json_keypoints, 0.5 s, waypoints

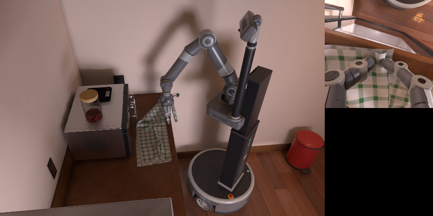R 425 268 940, 1 -1 -100, -86 52 -1, 12, tips 0 -19 176, 30 124 157, 0 16 179, -30 125 157. Camera -479 1373 2166, 50 -58 -64, -77 -64 -1
{"arm": {"points": [424.8, 268.8, 1060.1, 439.1, 259.7, 940.2, 411.8, 276.2, 939.9], "thumb": [0.0, -19.3, 175.7], "index": [30.3, 124.4, 157.2], "middle": [0.0, 15.8, 178.6], "ring": [-30.3, 124.7, 156.9]}}

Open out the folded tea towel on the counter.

{"arm": {"points": [427.6, 267.0, 1058.5, 436.4, 261.1, 938.5, 419.3, 271.5, 938.4], "thumb": [0.0, -12.0, 173.8], "index": [30.3, 117.1, 163.5], "middle": [0.0, 4.8, 174.6], "ring": [-30.3, 117.3, 163.3]}}
